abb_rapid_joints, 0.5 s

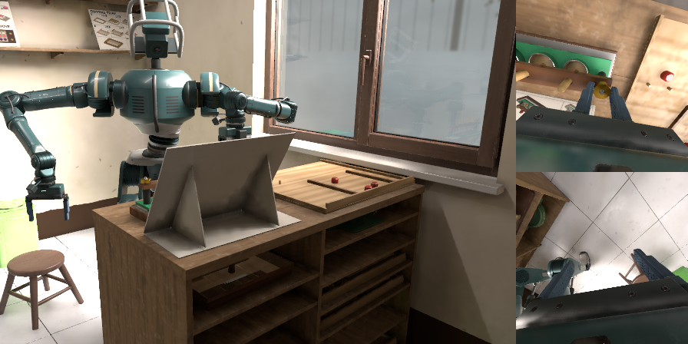R joints 51 83 -94 118 -118 55 -136, 281 -380 683, 0 0 -100, 0 -100 0, 110. L joints 66 64 -60 118 -95 102 -97, 395 284 907, 0 0 -100, -54 84 0, 29. Torso joints 332. Base. Camera 1866 144 1244, -96 14 -25, 14 99 2
T_ROB_R: MoveAbsJ [50.6,82.9,-94.0,117.5,-117.8,55.4,-136.4], vmax, fine, tool0;
T_ROB_R: g_MoveTo 110.0;
T_ROB_L: MoveAbsJ [66.4,64.0,-60.5,117.9,-95.3,101.5,-96.8], vmax, fine, tool0;
T_ROB_L: g_MoveTo 29.1;
Set_torso [332.5];
Set_base [0.0,0.0,0.0];

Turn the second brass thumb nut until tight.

T_ROB_R: MoveAbsJ [50.6,82.9,-94.0,117.5,-117.9,55.4,-136.3], vmax, fine, tool0;
T_ROB_L: MoveAbsJ [66.7,64.2,-60.8,117.5,-95.0,101.4,-156.0], vmax, fine, tool0;
T_ROB_L: g_MoveTo 26.3;
